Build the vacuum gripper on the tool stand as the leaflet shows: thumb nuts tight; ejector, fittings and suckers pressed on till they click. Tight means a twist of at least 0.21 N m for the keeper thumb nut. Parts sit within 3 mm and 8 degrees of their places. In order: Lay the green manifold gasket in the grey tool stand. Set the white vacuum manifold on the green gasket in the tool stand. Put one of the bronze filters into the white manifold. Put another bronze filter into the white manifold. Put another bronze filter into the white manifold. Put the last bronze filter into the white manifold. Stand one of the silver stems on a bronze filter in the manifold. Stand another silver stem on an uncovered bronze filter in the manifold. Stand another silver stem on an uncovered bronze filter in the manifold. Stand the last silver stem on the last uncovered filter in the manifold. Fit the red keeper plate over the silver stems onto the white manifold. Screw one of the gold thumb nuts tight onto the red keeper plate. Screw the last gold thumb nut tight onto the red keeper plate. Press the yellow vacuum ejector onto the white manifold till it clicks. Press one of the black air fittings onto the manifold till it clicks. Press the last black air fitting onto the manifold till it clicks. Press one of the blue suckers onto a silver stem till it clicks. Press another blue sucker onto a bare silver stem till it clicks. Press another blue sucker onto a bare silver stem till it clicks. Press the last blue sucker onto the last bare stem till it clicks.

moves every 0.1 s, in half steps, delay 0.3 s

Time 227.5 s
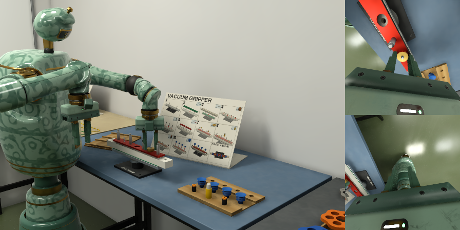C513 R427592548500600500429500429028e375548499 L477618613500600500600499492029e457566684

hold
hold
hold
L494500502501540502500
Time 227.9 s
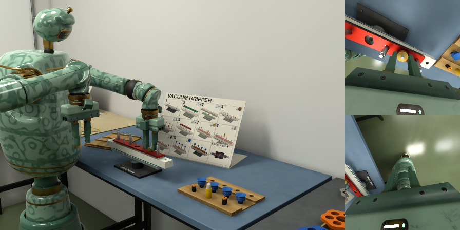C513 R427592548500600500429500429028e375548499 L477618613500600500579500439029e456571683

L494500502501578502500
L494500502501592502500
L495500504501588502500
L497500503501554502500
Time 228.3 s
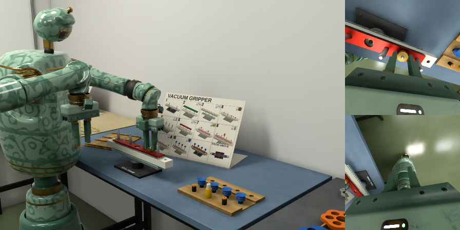C513 R427592548500600500429500429028e375548499 L477618613501600500576499435029e456571683

L497500503500520500500
hold
hold
L497500505501532502500
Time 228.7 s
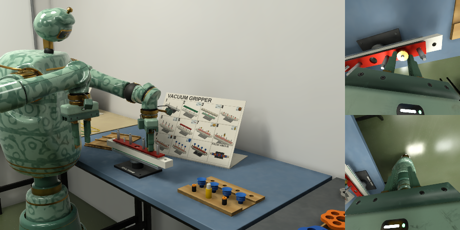C513 R427592548500600500429500429028e375548499 L476618613500600500522500403029e455574682

L497500505501562502500
L500500506500572500500
L500500506500574500500e491520497
L500500506502574499500
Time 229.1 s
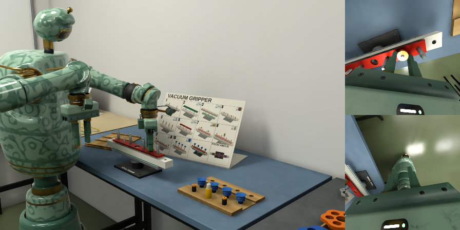C513 R427592548500600500429500429028e375548499 L476618613500600499517499401029e455575683

L500500506502570499500
L502500506500544500500
hold
hold
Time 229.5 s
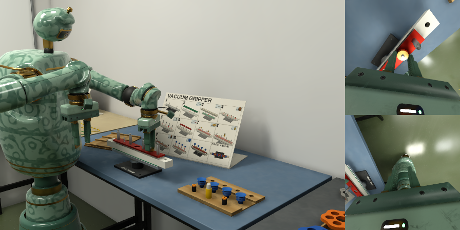C513 R427592548500600500429500429028e374548499 L476618613500600500457500410030e453578682

hold
L501500504502500499510
L501500504502500499509
hold
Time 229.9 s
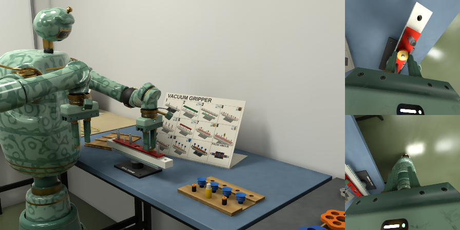C513 R427592548500600500429500429028e375548499 L476618614499600499441499420028e453579681

hold
hold
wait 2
E509500
E533500
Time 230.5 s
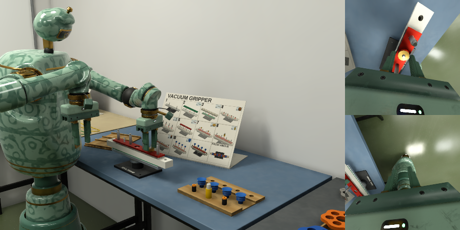C513 R427592548500600500429500429028e375548499 L476618614500600500441500420037e453579681

E565500
E593500
E606500
E599500
E573500
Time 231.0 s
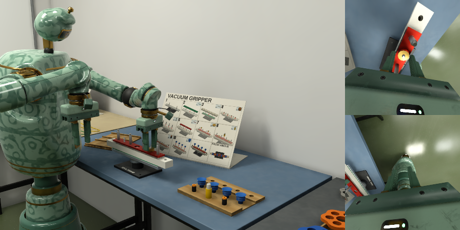C513 R427592548500600500429500429028e375548499 L476618614500600500441500420037e453579681

hold
hold
hold
hold
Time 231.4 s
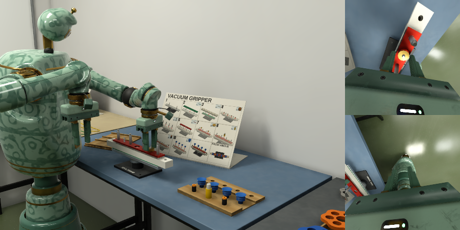C513 R427592548500600500429500429028e375548499 L476618614500600500441500420037e453579681

hold
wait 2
L499476502
L499452502500500500515
L499440504
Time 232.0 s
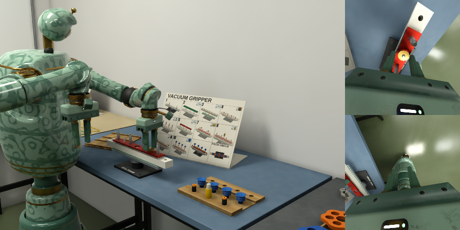C513 R427592548500600500429500429028e375548499 L476618614500600500441500420037e453579681

L497434510500496500500
L497434530500484500500
L495440555500472500500
L492462584499464502500
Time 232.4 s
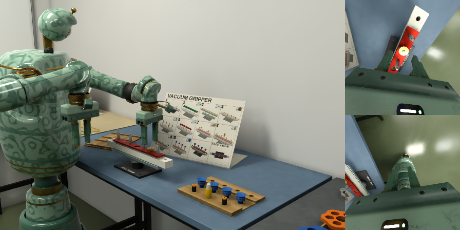C513 R427592548500600500429500429028e375548499 L476610614500600500441500420052e455573682

L490486604499462502500e504484604
L488498610501462503500e494494609
L487500611501462503500e486492609
L487500611502462501500
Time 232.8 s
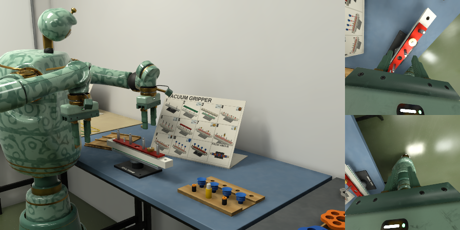C513 R427592548500600500429500429028e374548499 L475598626501600500457500410052e459562695

L487500611502460501500
L487500611501460503500
L487500611501462503500
L487500611501462503500
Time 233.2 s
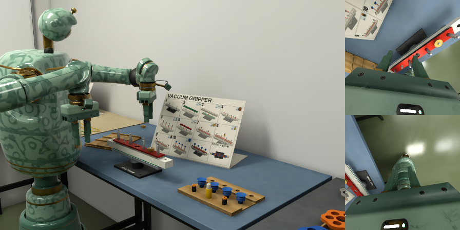C513 R427592548500600500429500429028e374548499 L473597650501600499484499401052e456561719

L487500613502462501500e435496592
L487500611502462501500e431498583
L489500612502462501500
L489502612502462501500
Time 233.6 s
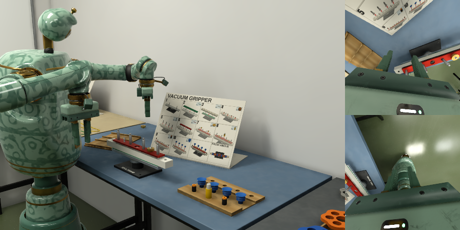C513 R427592548500600500429500429028e374548499 L471597674500600499513499401052e446558742

L487500611502462501500
L487500611502460501500
L487500611502462501500
L488502610500462500500
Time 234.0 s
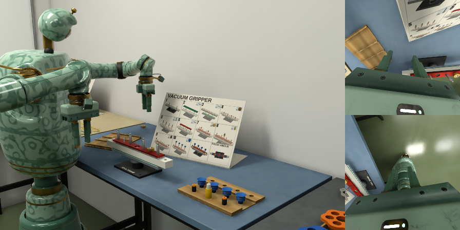C513 R427592548500600500429500429028e374548499 L469598699501600500541499409052e429557759

L489504608500462500500
L489512606502462501500
L490522604502462501500
L489532599502462501500
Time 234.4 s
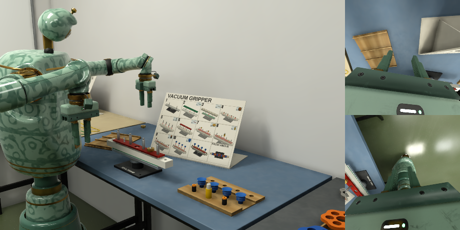C513 R427592548500600500429500429028e374548499 L466598723500600499566499425052e411553770

L490542596502462501500
L491550594500464500500
L490558591501462498500
L490560589503462499500
